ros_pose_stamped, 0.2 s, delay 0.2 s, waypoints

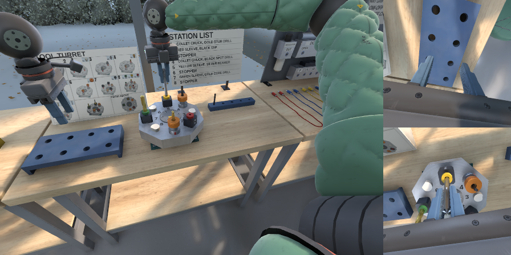R 729 -186 195, 0 0 -100, -9 -100 0, 12. L 651 153 175, 1 0 -100, -99 17 -1, 51. Base. Camera 139 -35 459, 69 -31 -66, -41 -91 0
right_pose: {position: {x: 0.7286, y: -0.1858, z: 0.1949}, orientation: {x: -0.999, y: 0.046, z: 0.000, w: 0.000}}
right_gripper: {position: 0.0115}
left_pose: {position: {x: 0.6506, y: 0.1532, z: 0.1746}, orientation: {x: -0.646, y: 0.764, z: -0.002, w: 0.002}}
left_gripper: {position: 0.0508}
base: {forward: 0.0000, left: 0.0000, turn_left: 0.000}

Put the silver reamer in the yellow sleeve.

right_pose: {position: {x: 0.7290, y: -0.1857, z: 0.1854}, orientation: {x: -0.999, y: 0.046, z: 0.001, w: 0.003}}
right_gripper: {position: 0.0004}
left_pose: {position: {x: 0.6507, y: 0.1538, z: 0.1744}, orientation: {x: -0.646, y: 0.764, z: -0.003, w: 0.003}}
